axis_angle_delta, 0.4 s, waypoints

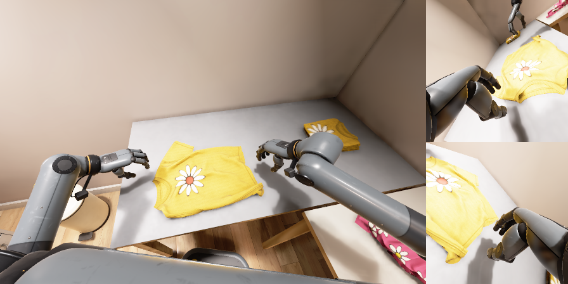R 462 -161 888, 0 -1 -100, 79 61 0, 43, tips 16 17 124, 26 77 125, 6 77 125, -15 77 121. L 393 318 867, 20 -23 -95, -64 70 -30, 42, tips 17 -17 124, 26 -76 125, 6 -76 125, -15 -76 121. Base. Camera 126 8 1406, 62 7 -78, 11 -99 0

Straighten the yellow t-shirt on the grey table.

right position: 3.7 2.0 -0.4; rotation: 0.04 -0.05 -1.00 9.1; gripper: 4.3; thumb: 0.0 0.0 0.0; index: 0.0 -0.1 0.0; middle: 0.0 0.0 0.0; ring: 0.0 -0.1 0.0
left position: 3.7 0.5 -0.1; rotation: 0.15 0.25 0.96 25.5; gripper: 4.3; thumb: 0.0 0.0 0.0; index: 0.0 0.0 0.0; middle: 0.0 -0.1 0.0; ring: 0.0 -0.1 0.0
base: 0.0 0.0 0.0
